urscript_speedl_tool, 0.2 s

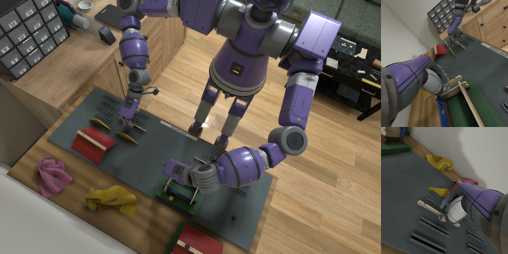R -174 928 498, -3 100 -6, -45 -7 -89, 13, tips 15 33 125, 23 61 126, 7 60 125, -10 40 66. L 23 846 239, -6 100 3, 90 7 -44, 0, tips 15 -40 124, 24 -54 125, 6 -54 125, -10 -42 56. Base. Camera 970, 9 88 46, 99 -11 0

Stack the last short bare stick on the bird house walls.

speedl(in_tool([0.000, 0.000, 0.000, 0.00, 0.00, 0.00]), a=5) # right
rq_move(220) # right
set_thumb([0.000, 0.000, 0.000]) # right
set_index([0.000, 0.000, 0.000]) # right
set_middle([0.000, 0.000, 0.000]) # right
set_ring([0.000, 0.000, 0.000]) # right
speedl(in_tool([0.000, 0.000, 0.000, 0.00, 0.00, 0.00]), a=5) # left
rq_move(255) # left
set_thumb([0.005, 0.004, 0.002]) # left
set_index([0.000, 0.000, 0.000]) # left
set_middle([0.000, 0.000, 0.000]) # left
set_ring([0.000, 0.000, 0.000]) # left
set_base([0.000, 0.000, 0.00])
